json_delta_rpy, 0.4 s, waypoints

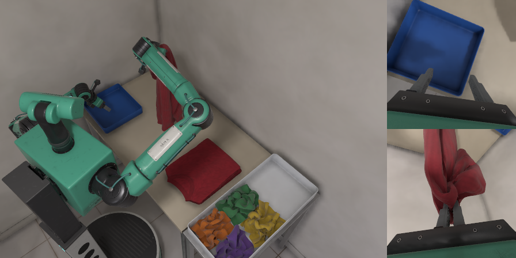R 663 71 577, 67 24 -70, -34 94 0, 8. L 479 397 159, 42 0 -91, -1 -100 0, 80. Base. Camera -180 -787 1543, 48 38 -79, 62 -79 0

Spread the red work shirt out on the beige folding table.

{"right": {"position": {"x": -0.3, "y": 0.1, "z": -22.2}, "rotation": {"roll": 0.4, "pitch": 0.1, "yaw": 0.2}, "grip": 0.06}, "left": {"position": {"x": -0.4, "y": -0.8, "z": -22.2}}, "base": {"forward": 0.2, "left": 0.8, "turn_left": 0.0}}
